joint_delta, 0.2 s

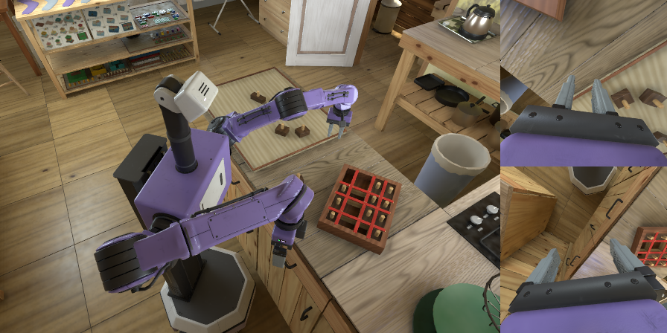R joints 170 31 41 106 4 -107 77, 392 -161 337, 0 0 -100, 0 100 0, 94. L joints 128 0 -55 84 67 -80 50, 479 538 126, 0 0 -100, -100 2 0, 34. Torso joints 759. Base. Camera 424 -542 1067, -20 63 -75, 96 30 0

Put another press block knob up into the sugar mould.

R499500500501499501500500 L520516478548489525325500 B500500500
